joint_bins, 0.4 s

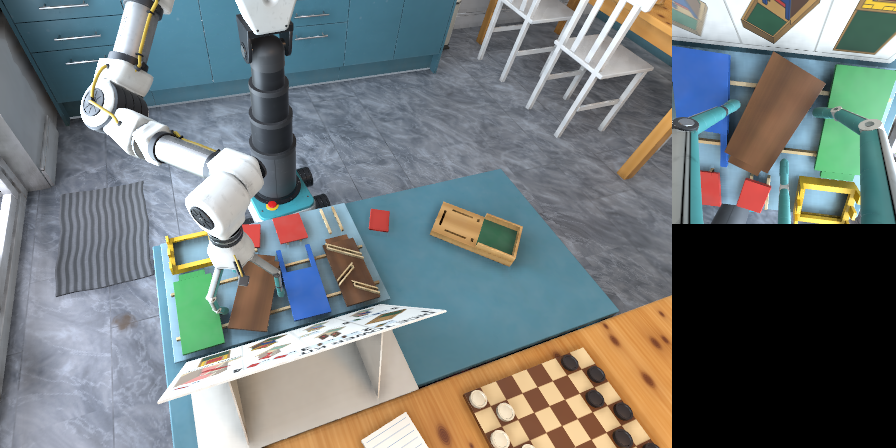R joints 41 37 -42 89 53 -97 153, 601 -300 776, 0 4 -100, -52 -85 -4, 117, tips 0 -81 200, 49 28 200, -50 29 200. Torso joints 380. Base. Camera 1056 -370 1572, -53 33 -78, 45 89 7

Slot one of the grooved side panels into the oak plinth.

128 128 128 128 128 128 128 118 128 163 130 121 124 128 137 123 128 128 128 128 128
